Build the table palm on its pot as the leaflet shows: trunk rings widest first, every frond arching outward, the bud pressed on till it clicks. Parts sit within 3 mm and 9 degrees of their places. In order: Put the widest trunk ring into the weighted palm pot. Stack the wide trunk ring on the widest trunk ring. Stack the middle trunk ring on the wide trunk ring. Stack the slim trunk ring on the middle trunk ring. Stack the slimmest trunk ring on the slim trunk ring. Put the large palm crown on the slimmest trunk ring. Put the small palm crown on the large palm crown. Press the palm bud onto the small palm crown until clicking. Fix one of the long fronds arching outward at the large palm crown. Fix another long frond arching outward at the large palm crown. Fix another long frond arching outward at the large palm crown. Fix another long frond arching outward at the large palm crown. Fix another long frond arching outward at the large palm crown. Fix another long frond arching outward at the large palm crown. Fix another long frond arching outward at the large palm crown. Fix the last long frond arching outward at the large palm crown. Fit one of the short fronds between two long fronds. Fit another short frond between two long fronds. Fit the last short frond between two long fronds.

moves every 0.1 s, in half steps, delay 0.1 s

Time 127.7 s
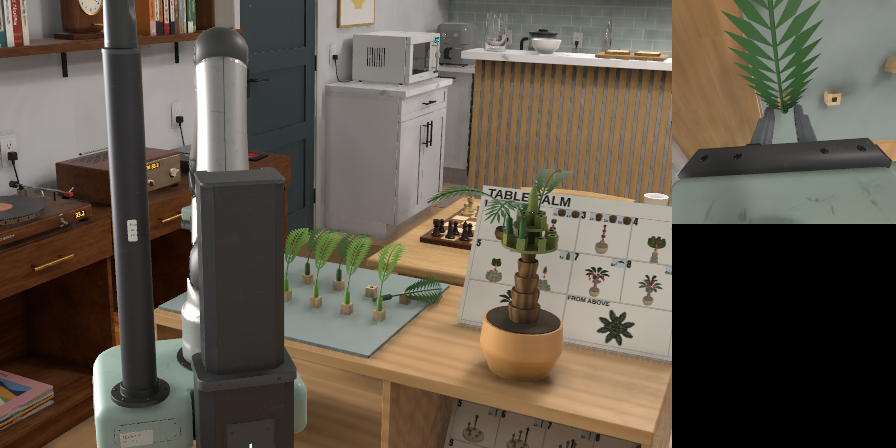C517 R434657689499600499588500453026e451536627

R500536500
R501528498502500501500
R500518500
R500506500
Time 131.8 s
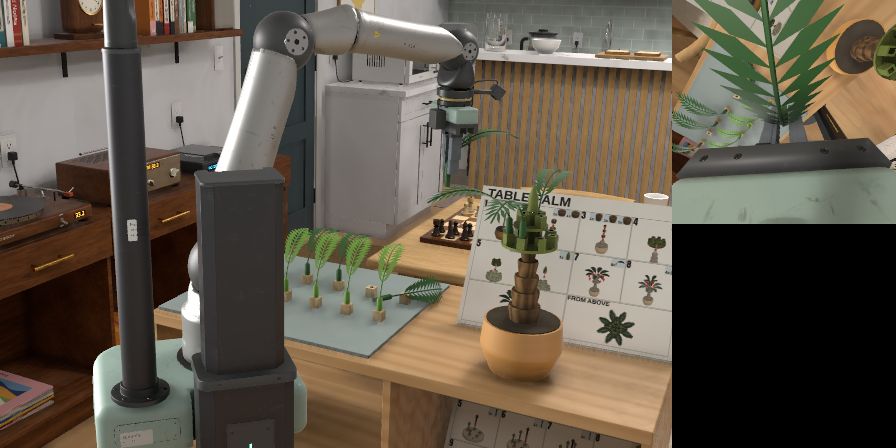C517 R561591643499600501531501405011e481528599

R580472437499508497500
R580476432499504497500
R576478428
R575484425
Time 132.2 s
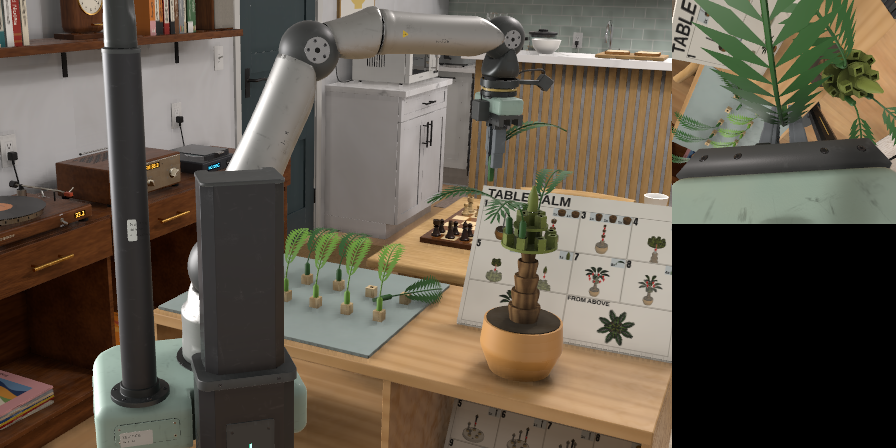C517 R579585628500600501526501403011e491531600

R573492421
R567510418
R561528422
R543548439
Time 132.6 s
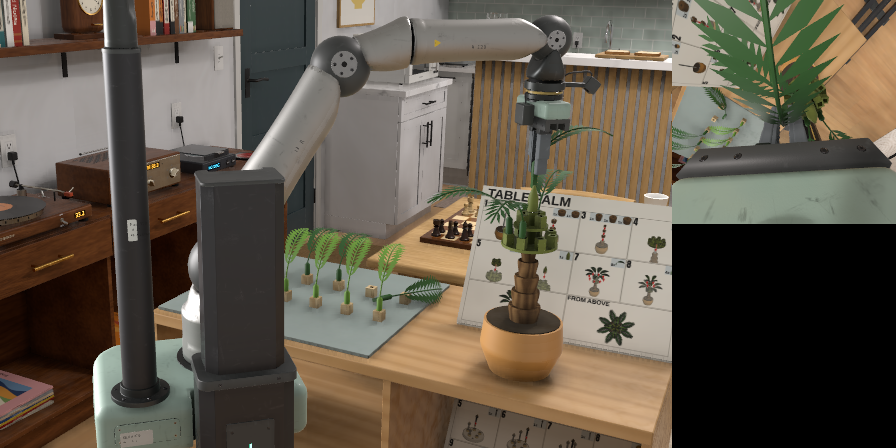C517 R594585610500600501526501403011e504537598

R525560459
R511556481
R504544493
R500524500
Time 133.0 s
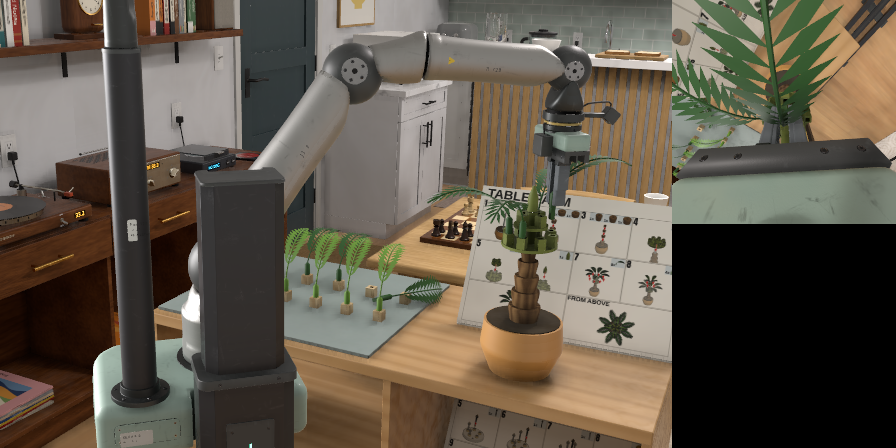C517 R599597602500600501526501403011e509540596

hold
R500500500
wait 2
R501504498500504500500
R502508496499508502500
